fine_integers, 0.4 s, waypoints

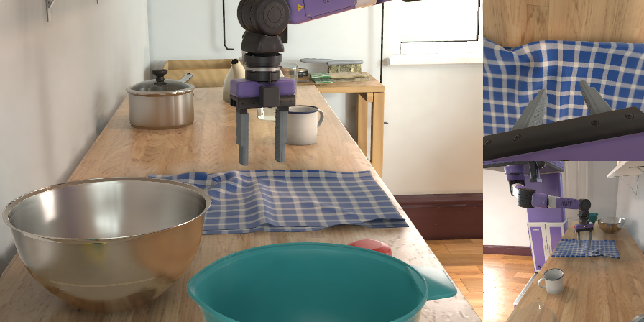R 499 542 65, 0 2 -100, 31 -95 -2, 60. Camera -946 603 424, 97 -2 -25, -2 -100 -2
49873,54176,6542,-30785,-4936,-95,6000

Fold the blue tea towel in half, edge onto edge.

40653,61838,6689,-28093,-12441,-558,4170
